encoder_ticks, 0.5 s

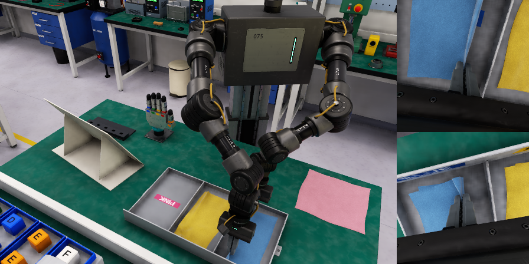R joints 77 9 -123 55 -53 -7 -4, 640 -205 28, 22 -14 -97, -54 -84 0, 2. L joints 67 -13 -108 63 -57 -24 130, 490 -109 28, 21 -14 -97, -54 -84 0, 2. Torso joints 885. Base. Camera 1202 -369 924, -80 7 -59, 8 100 1
2922,2146,650,2677,1450,1965,1998,2,2814,1905,820,2770,1398,1773,3531,2,885,0,0,2048

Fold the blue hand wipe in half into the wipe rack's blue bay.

2922,2147,649,2678,1451,1964,1997,16,2813,1905,820,2770,1400,1772,3530,16,885,0,0,2048
